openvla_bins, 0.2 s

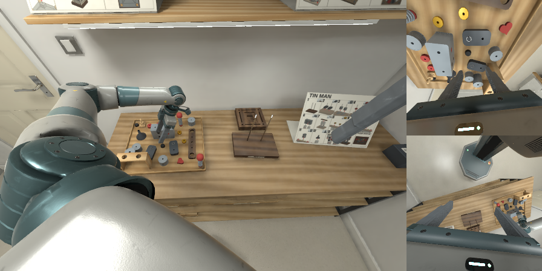R 296 26 266, -17 55 82, -92 -39 7, 128. L -233 1 854, -44 68 59, 34 73 -59, 68. Base. Head 36 51. Camera 1583, 0 -63 -78

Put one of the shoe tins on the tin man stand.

128 128 128 128 128 128 255 116 140 133 130 98 87 135 128 128 128 128 128
